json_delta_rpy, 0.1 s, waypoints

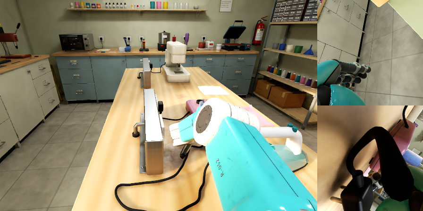R 272 -558 33, -67 -58 -47, 67 -74 -4, 33, tips 10 10 83, 16 53 83, 4 52 83, -6 27 40, -14 26 36. L 253 -13 -19, 0 0 -100, -100 0 0, 63, tips 10 8 81, 14 -69 82, 3 -70 83, -8 -70 80, -19 -69 68. Head -50 25. Camera 104 -74 388, 58 -69 -43, -77 -64 0

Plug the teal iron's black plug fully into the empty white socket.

{"right": {"position": {"x": 2.6, "y": 2.7, "z": 23.9}, "rotation": {"roll": 0.1, "pitch": -0.1, "yaw": 0.1}, "grip": 0.26, "thumb": {"thumb_x": 0.4, "thumb_y": 20.0, "thumb_z": -5.0}, "index": {"index_x": -1.0, "index_y": -11.1, "index_z": -1.5}, "middle": {"middle_x": 0.0, "middle_y": -9.6, "middle_z": -2.5}, "ring": {"ring_x": 0.0, "ring_y": 0.1, "ring_z": -0.1}, "little": {"little_x": 0.1, "little_y": 0.0, "little_z": -0.1}}, "left": {"position": {"x": 0.5, "y": -0.1, "z": 0.3}}, "head": {"pan": 0.1, "tilt": 0.9}}
